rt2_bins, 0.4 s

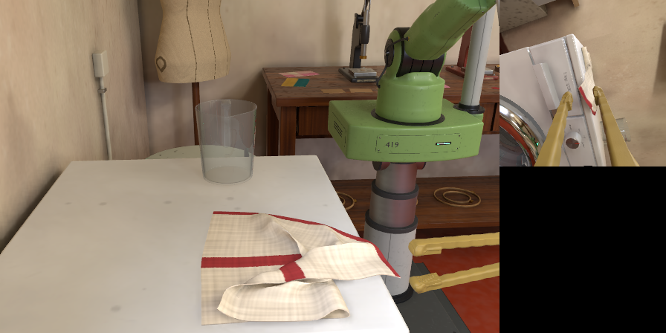R 818 -255 851, 0 -99 -13, -1 -13 99, 43. Camera 1413 -533 1244, -93 5 -37, 6 100 0

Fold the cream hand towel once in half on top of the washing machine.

0 128 127 123 123 128 128 142
